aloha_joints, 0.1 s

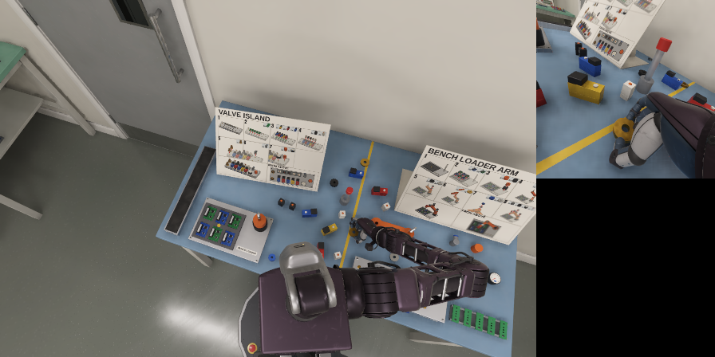R joints 10 68 -66 96 -4 0 90, 326 -254 818, -7 40 -91, 98 19 0, 19, tips 14 16 91, 14 59 91, 5 36 58, -8 34 52, -17 33 47. Torso joints 802. Base. Camera 7 44 2076, 41 1 -91, -5 -100 -3
[0.167, 1.192, -1.152, 1.675, -0.072, -0.001, 1.578, 0.24, 0.014, 0.016, 0.091, 0.014, 0.059, 0.091, 0.005, 0.036, 0.058, -0.008, 0.034, 0.052, -0.017, 0.033, 0.047, 0.802, 0.000, 0.000, 0.000]

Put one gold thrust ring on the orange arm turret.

[0.169, 1.194, -1.153, 1.676, -0.071, -0.001, 1.578, 0.05, 0.013, 0.020, 0.090, 0.014, 0.053, 0.090, 0.005, 0.036, 0.055, -0.008, 0.034, 0.050, -0.018, 0.033, 0.046, 0.802, 0.000, 0.000, 0.000]
